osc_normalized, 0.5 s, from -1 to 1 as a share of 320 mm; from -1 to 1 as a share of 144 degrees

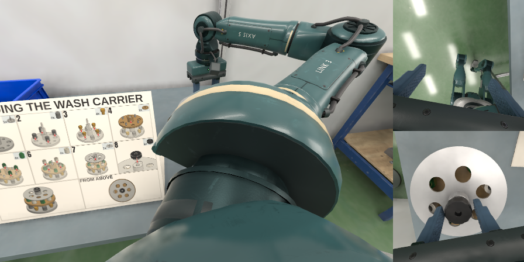R 184 -575 170, 0 -1 -100, 74 67 0, 52. L 353 221 408, 0 0 -100, 0 -100 0, 110. Base. Head -72 42. Camera 55 -79 476, 23 -71 -67, -95 -31 0

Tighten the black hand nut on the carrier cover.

[-0.001, -0.001, 0.000, 0.000, 0.000, 0.009, 0.43, 0.000, 0.000, 0.000, 0.000, 0.000, 0.000, -1.00, 0.000, 0.000, 0.000, 0.000, 0.000]
